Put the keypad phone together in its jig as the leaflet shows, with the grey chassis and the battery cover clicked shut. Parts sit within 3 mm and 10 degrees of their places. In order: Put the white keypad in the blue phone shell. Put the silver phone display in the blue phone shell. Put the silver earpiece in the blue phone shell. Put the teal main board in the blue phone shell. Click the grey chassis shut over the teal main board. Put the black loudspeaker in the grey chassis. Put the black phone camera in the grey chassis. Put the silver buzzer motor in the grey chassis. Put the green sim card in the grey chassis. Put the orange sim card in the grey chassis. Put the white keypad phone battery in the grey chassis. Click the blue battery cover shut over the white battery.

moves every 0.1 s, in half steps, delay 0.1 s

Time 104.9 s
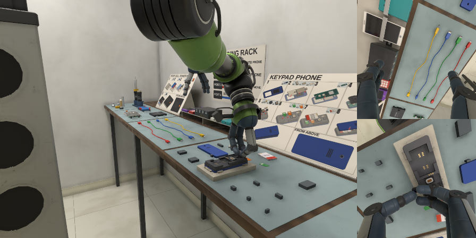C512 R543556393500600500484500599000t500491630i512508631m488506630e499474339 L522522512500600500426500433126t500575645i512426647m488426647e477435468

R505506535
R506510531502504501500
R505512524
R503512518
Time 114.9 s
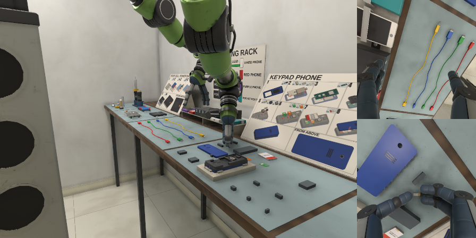C512 R545567444500600501522499597014t500484630i512515631m488514631e518475387 L522535512493599493426490433126t500575645i512426647m488426647e483442474

R501504498
hold
hold
R499498498
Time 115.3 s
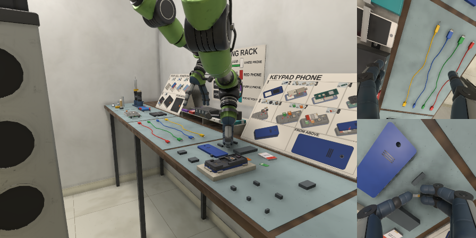C512 R545568444500600501522499597014t500484630i512515631m488514631e519474388 L522536512493599493426490433126t500575645i512426647m488426647e483442474

hold
hold
hold
R499500498
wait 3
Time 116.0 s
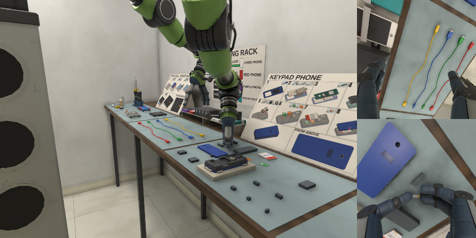C512 R545568444500600501522499597014t500484630i512515631m488514631e519473389 L522535512493599493426490433126t500575645i512426647m488426647e483442474

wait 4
Rt500505500i500494500m500495500
hold
Rt500505500m500495500
Rt500505500i500494500m500495500
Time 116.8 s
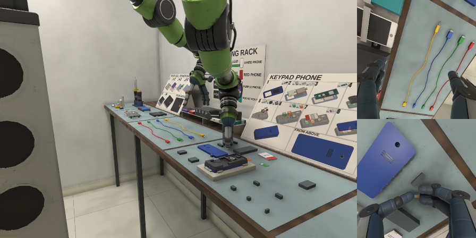C512 R545568444500600501522499597006t500488630i512511631m488511631e519473389 L522536512493599493426490433126t500575645i512426647m488426647e483442474

Rt500505500i500494500m500499500
Rt500501499i500499499
Rt500502497i500500498m500497497
Ri500501498m500495497
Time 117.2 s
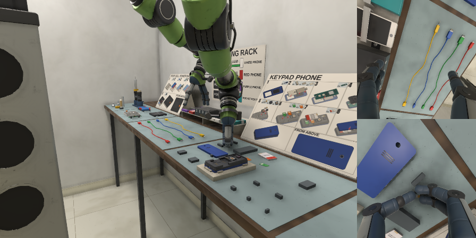C512 R545568444500600501522499597002t500490630i512506631m488511632e519473389 L522535512493599493426490433126t500575645i512426647m488426647e483442474

Rt500503498i500499499
hold
hold
Rt500503499
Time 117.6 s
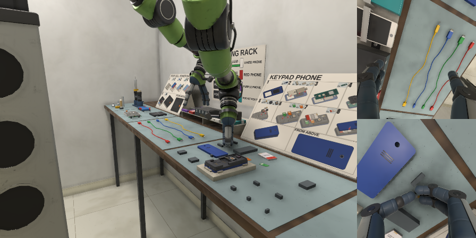C512 R545568444500600501522499597002t500489629i512506629m488511631e519473389 L522536512493599493426490433126t500575645i512426647m488426647e483442474

R499488496e504486507 L495486494e500492500
R499474496e504470507 L495470494e500476500
R499454498e504452507 L495452494e502456501
R499438498e503444503 L496436493e505436504
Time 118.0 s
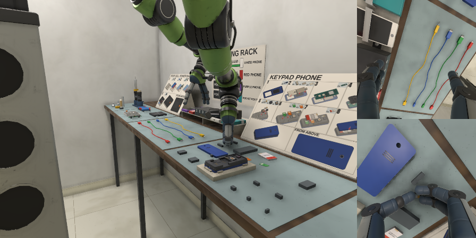C512 R545567444500600501522499597002t500489629i512506629m488511631e519472389 L522534512493599493426490433126t500575645i512426647m488426647e483441474

R497426495e501444498 L494424492e513406512
R497428495e502442501 L494424492e512406510
R499434496e503436505 L494430492e505428504
R499440496e505432510 L494436492e495456494
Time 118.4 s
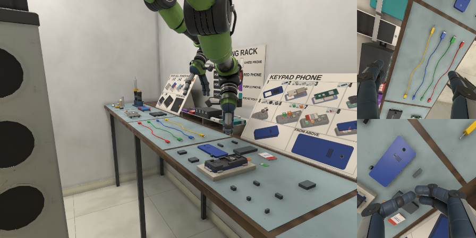C512 R545554444500600501522499597002t500489629i512506629m488511631e518464388 L522522512492599493426490433126t500575645i512426647m488426647e484427475

R499448498e508426517 L494446492e487482488
R499464498e510438517 L494462492e487494488
Re508460517
hold
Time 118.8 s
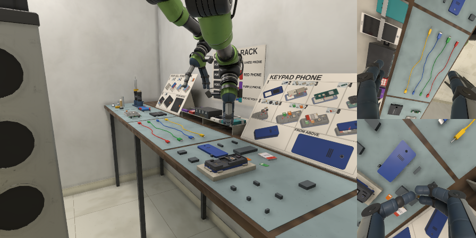C512 R545547444500600501522499597002t500489630i512506629m488511631e519453389 L522515512493599493426490433126t500575645i512426647m488426647e483421474

hold
L497494495
hold
L495494494
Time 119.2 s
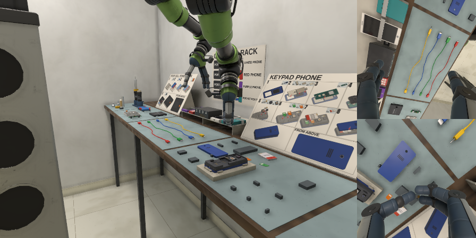C512 R545547444500600501522499597002t500489630i512506629m488511631e519452389 L522514512493599493426490433126t500575645i512426647m488426647e483421473

R499496496
R499498489500504500500
R501500482500506500500
R500504471500510500500
R501508461500514500500
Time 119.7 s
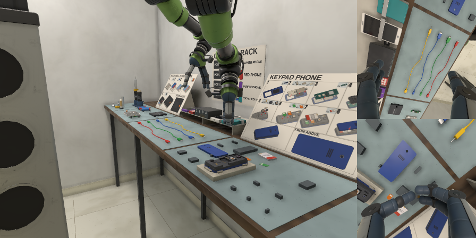C512 R545547443500600501524499597002t500489630i512506629m488511631e519453388 L522514512493600493426490433126t500575645i512426647m488426647e483421474

R500510450499518502500
R500512442501524502500
R500514435503526503500
R497514432503530503500
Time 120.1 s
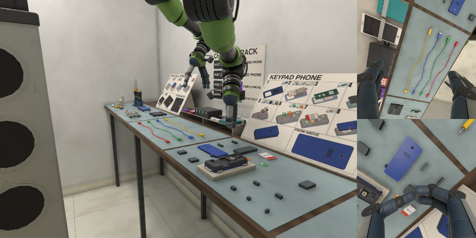C512 R546549436500600500533500594002t500489630i512506629m488511631e517458380 L522514512493600493426490433126t500575645i512426647m488426647e483421474

R495514432505532504500
R490514433508534502500
R488512434510536503500
R487512436512536503500
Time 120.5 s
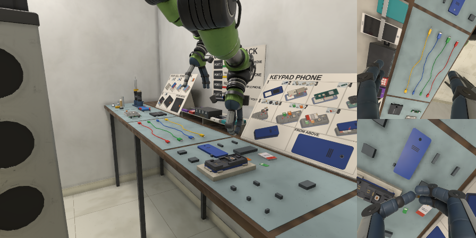C512 R545551426498600503549498587002t500489630i512506629m488511631e515465368 L522514512493600493426490433126t500575645i512426647m488426647e483421474

R486512440512536503500
R485514444513536504500
R483518445512536503500
R483522449512536501500
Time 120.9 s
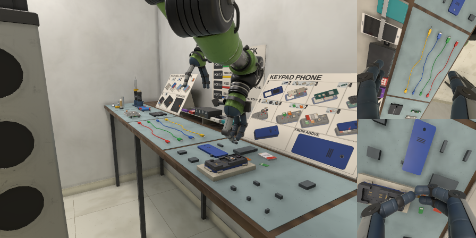C512 R543553416498599510566493575002t500489630i512506629m488511631e510470354 L522514512493600493426490433126t500575645i512426647m488426647e483421474

R486524454508532500500
R490522464506526500500
R493518473504518499500
R497514482502510501500
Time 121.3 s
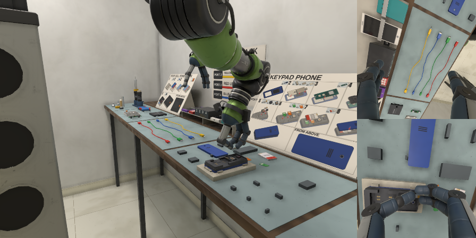C512 R541557408500599516579490560002t500489630i512506629m488511631e505472345 L522514512493600493426490433126t500575645i512426647m488426647e483421474

R498508491502506501500
hold
R497502497500502500500
R499500498
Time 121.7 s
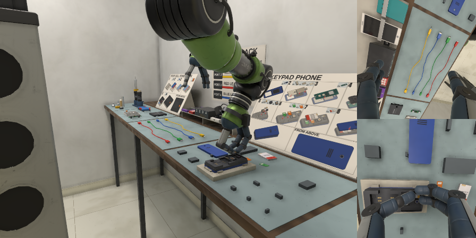C512 R540559407500599517582490556002t500489630i512506629m488511631e503473343 L522514512493600493426490433126t500575645i512426647m488426647e483421474

hold
R499498498
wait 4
R498500499t500502500
hold
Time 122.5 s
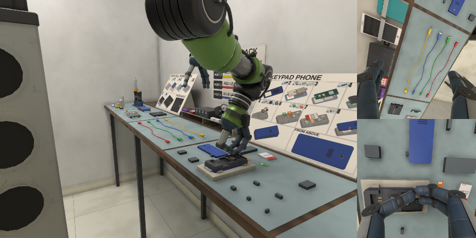C512 R540559406501599517582490556002t500489630i512506629m488511631e503473343 L522514512493600493426490433126t500575645i512426647m488426647e483421474

hold
hold
hold
R500498500502498501500
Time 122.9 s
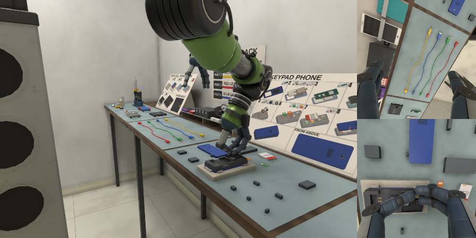C512 R540560406501599517582490556002t500489631i512506629m488510631e503473343 L522514512493600493426490433126t500575645i512426647m488426647e483421474

R500500500503498503500
R500500500505498504500
R498502499507498506500
hold
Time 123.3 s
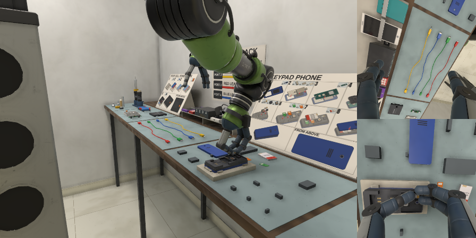C512 R540560407499598518582490557002t500489631i512506629m488510631e504473343 L522514512493600493426490433126t500575645i512426647m488426647e483421474

R501502498505498504500t500503498
hold
hold
R499500498
